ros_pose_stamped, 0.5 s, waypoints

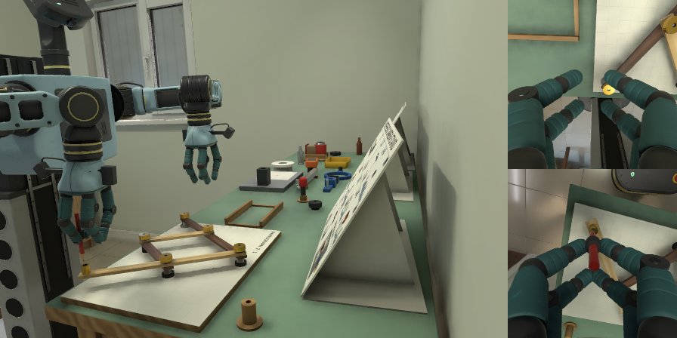R 325 -313 102, -5 -2 -100, -8 100 -2, 8, tips 18 -11 130, 19 13 131, -19 5 130, -19 -5 130. L 414 27 127, 0 1 -100, -15 -99 -1, 21, tips 18 19 130, 19 -17 130, -19 -17 130, -19 17 130. Base. Camera 743 -838 326, -22 96 -20, 98 21 -5
right_pose: {position: {x: 0.3248, y: -0.3131, z: 0.1024}, orientation: {x: 0.041, y: -0.999, z: 0.010, w: 0.027}}
right_gripper: {position: 0.0082}
right_thumb: {thumb_x: 0.0183, thumb_y: -0.0113, thumb_z: 0.1303}
right_index: {index_x: 0.0186, index_y: 0.0131, index_z: 0.1306}
right_middle: {middle_x: -0.0186, middle_y: 0.0050, middle_z: 0.1299}
right_ring: {ring_x: -0.0186, ring_y: -0.0053, ring_z: 0.1298}
left_pose: {position: {x: 0.4144, y: 0.0270, z: 0.1269}, orientation: {x: -0.997, y: 0.073, z: -0.002, w: 0.004}}
left_gripper: {position: 0.0206}
left_thumb: {thumb_x: 0.0185, thumb_y: 0.0193, thumb_z: 0.1304}
left_index: {index_x: 0.0186, index_y: -0.0175, index_z: 0.1297}
left_middle: {middle_x: -0.0186, middle_y: -0.0167, middle_z: 0.1299}
left_ring: {ring_x: -0.0186, ring_y: 0.0175, ring_z: 0.1297}
base: {forward: 0.0000, left: 0.0000, turn_left: 0.000}

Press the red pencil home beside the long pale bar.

right_pose: {position: {x: 0.3248, y: -0.3131, z: 0.1023}, orientation: {x: 0.041, y: -0.999, z: 0.010, w: 0.028}}
right_gripper: {position: 0.0000}
right_thumb: {thumb_x: 0.0184, thumb_y: 0.0037, thumb_z: 0.1233}
right_index: {index_x: 0.0186, index_y: -0.0118, index_z: 0.1177}
right_middle: {middle_x: -0.0186, middle_y: -0.0160, middle_z: 0.1169}
right_ring: {ring_x: -0.0186, ring_y: 0.0157, ring_z: 0.1169}
left_pose: {position: {x: 0.4312, y: -0.0376, z: 0.1084}, orientation: {x: -0.990, y: -0.138, z: -0.005, w: 0.003}}
left_gripper: {position: 0.0152}
left_thumb: {thumb_x: 0.0185, thumb_y: 0.0159, thumb_z: 0.1305}
left_index: {index_x: 0.0186, index_y: -0.0144, index_z: 0.1300}
left_middle: {middle_x: -0.0186, middle_y: -0.0132, middle_z: 0.1297}
left_ring: {ring_x: -0.0186, ring_y: 0.0144, ring_z: 0.1300}
base: {forward: -0.0002, left: -0.0001, turn_left: -0.001}
